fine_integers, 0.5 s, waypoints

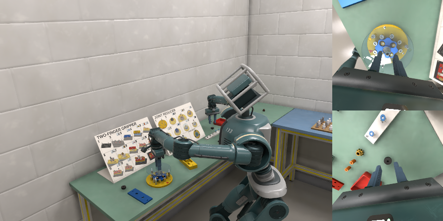R 126 -772 67, -1 0 -100, 96 28 -1, 35. L 510 -15 92, 0 0 -100, 39 -92 0, 31. Base. Camera 324 1295 861, 9 -95 -31, -100 -7 -6
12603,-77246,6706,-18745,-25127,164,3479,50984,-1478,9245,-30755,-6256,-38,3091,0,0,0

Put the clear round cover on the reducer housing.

12685,-77399,2413,-18742,-25130,166,3479,50944,-1487,6740,-30749,-6255,-37,2037,5,2,1
